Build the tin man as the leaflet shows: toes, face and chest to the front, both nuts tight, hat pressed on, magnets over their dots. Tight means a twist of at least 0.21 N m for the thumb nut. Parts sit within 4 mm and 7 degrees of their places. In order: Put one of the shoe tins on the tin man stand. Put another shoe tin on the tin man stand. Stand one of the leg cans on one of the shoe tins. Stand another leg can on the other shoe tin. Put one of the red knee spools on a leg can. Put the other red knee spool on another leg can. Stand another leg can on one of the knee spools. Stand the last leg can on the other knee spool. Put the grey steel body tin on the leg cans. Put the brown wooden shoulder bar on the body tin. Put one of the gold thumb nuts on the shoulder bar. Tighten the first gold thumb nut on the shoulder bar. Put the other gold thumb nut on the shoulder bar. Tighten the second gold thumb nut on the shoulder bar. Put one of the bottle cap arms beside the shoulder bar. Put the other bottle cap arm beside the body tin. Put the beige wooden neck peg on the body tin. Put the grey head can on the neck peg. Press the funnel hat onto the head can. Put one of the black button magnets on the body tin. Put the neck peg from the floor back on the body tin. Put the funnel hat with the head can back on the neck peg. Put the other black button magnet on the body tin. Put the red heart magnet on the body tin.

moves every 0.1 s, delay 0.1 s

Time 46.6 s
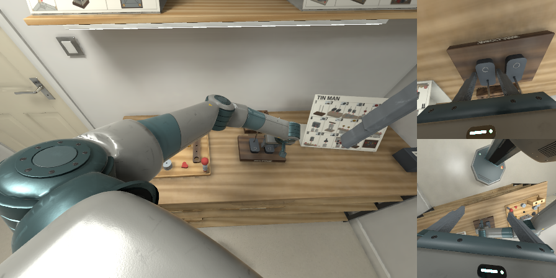C550 R575555282482598509408480534128e649522231 L587683383502591541400500503060e505589350 E536551

L479476473500498500500
L467482484500496500500
L452489498500494500500
L440495509501492501500
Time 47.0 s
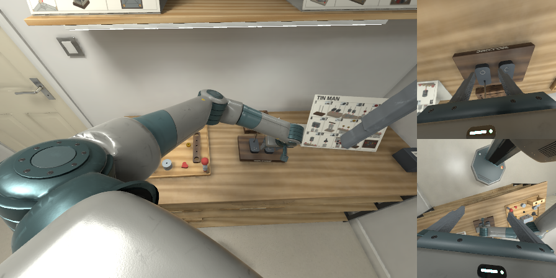C550 R575555282482598509408480534128e650522232 L580676376501591542400501501068e497587356 E536551

L431498517501490501500
L428499521501488501500
L427498525501488501500
L428498527502488501500
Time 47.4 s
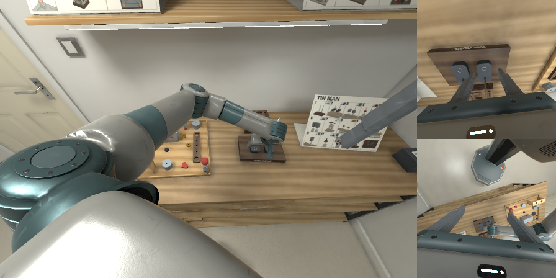C550 R575555282482598509408480534128e650522231 L559676380496590543400500490068e480585362 E536551

L428498529502488501500
L429498531502488501500
L430497533501489500500
L431497535501490500500
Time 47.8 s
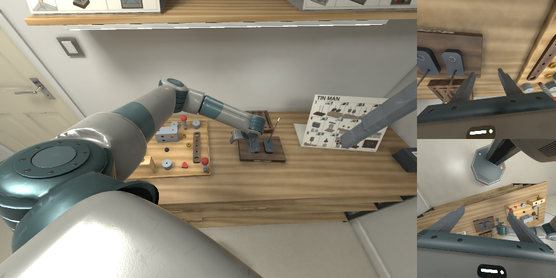C550 R575555282482598509408480534128e650522231 L537675390490589544403500477068e461583366 E536551

L433496537501491500500
L435496538501492501500
L437495540501492501500
L440495542501493501500
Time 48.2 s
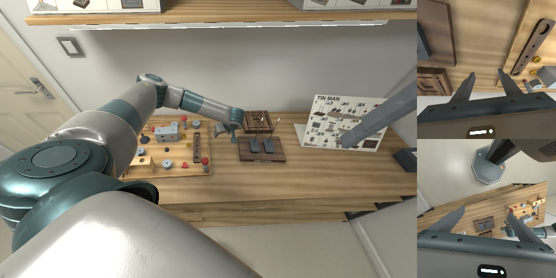C550 R575555282482598509408480534128e650522231 L515674402485589543405500468068e445580367 E536551

L441495544501494500500
L442496546501496500500
L443500546501497500500
L447505544501498500500
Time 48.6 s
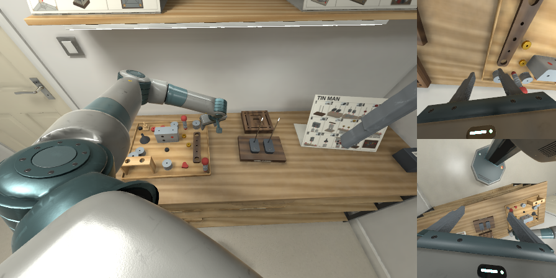C550 R575555282482598509408480534128e650522231 L497673417482589543407500462068e433576366 E536551

L457510537
L469512529501499500500
L481511520
L489509513
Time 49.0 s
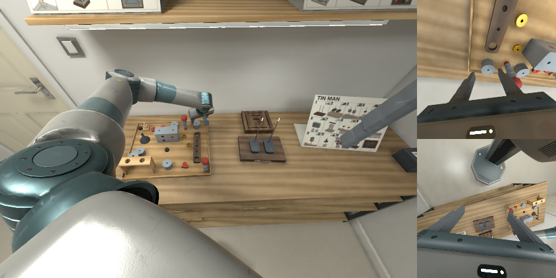C551 R575555282482598509408480534128e650522231 L483677429482588543408500460068e429576364 E536551

L494505506
hold
hold
hold
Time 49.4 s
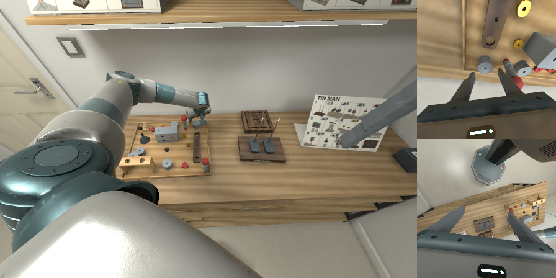C551 R575555282482598509408480534128e650522231 L481679431482588543408500460068e429577364 E536551

hold
hold
hold
L501498499
L502498498
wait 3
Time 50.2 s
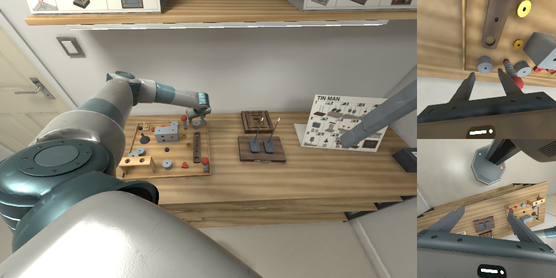C551 R575555282482598509408480534128e650522231 L481679431482588543408500460068e429577364 E536551

hold
L501508500
L501517501
L501525501
L501526500
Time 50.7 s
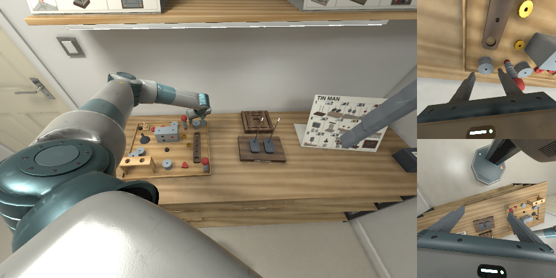C550 R575555282482598509408480534128e650522231 L482682432482588543408500460068e431580364 E536551

L500521499
L501515499
L500508498
hold
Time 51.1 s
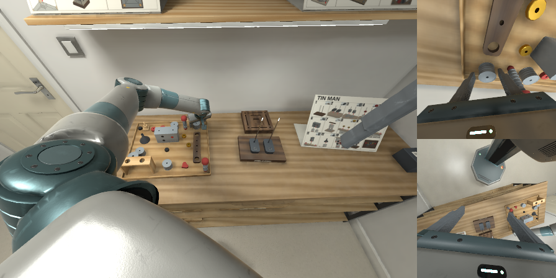C551 R575555282482598509408480534128e650522231 L482689432481588543408500460068e434583363 E536551

hold
hold
L500498499500500500472
hold
